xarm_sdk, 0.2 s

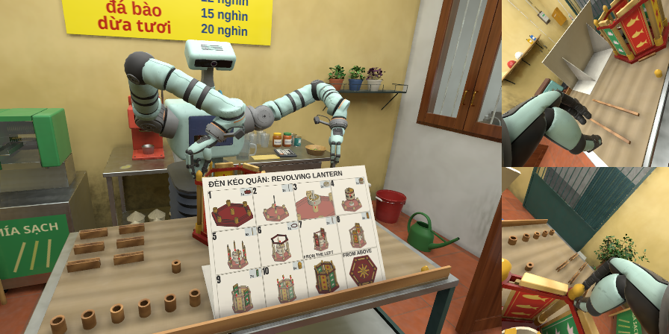R 461 -145 210, 10 -7 -99, 0 -100 7, 2, tips 10 28 104, 13 48 106, 6 37 59. L 409 367 193, 0 0 -100, -87 50 0, 29, tips 12 -19 104, 17 -60 106, 3 -60 105. Base. Camera 1237 -321 510, -87 38 -33, 39 92 3
right.set_servo_cartesian([460.8, -145.0, 210.0, 176.1, -5.9, 0.3])
right.set_gripper_position(18)
right.move_thumb(10.1, 28.4, 103.9)
right.move_index(13.2, 48.4, 106.0)
right.move_middle(5.7, 36.9, 59.4)
left.set_servo_cartesian([408.7, 366.7, 192.6, -179.8, 0.0, -119.9])
left.set_gripper_position(308)
left.move_thumb(12.2, -18.5, 104.3)
left.move_index(17.3, -60.3, 105.6)
left.move_middle(3.2, -60.3, 105.4)
base.move(0.0, 0.0, 0.0)

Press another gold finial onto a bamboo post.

right.set_servo_cartesian([464.8, -144.5, 209.6, 176.1, -5.9, 0.3])
right.set_gripper_position(152)
right.move_thumb(13.1, 17.4, 103.9)
right.move_index(12.2, 59.4, 104.0)
right.move_middle(5.7, 36.9, 61.4)
left.set_servo_cartesian([409.3, 367.0, 192.2, -179.9, 0.0, -119.9])
left.set_gripper_position(306)
left.move_thumb(12.3, -18.3, 104.3)
left.move_index(17.3, -60.4, 105.6)
left.move_middle(3.2, -59.6, 105.3)
base.move(0.1, 0.0, 0.0)
